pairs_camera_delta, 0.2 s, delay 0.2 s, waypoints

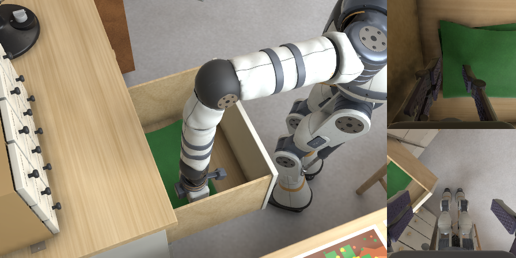R 32 -378 1136, 0 51 86, 40 -78 47, 120. L 1 201 1206, 0 52 85, -39 -79 48, 36. Camera 1739, 0 -52 -86

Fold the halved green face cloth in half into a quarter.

R: position x=+1 y=+0 z=+0 | L: position x=-2 y=+8 z=+21 rotation rx=+0.3 ry=-0.2 rz=+0.3 grip=-1
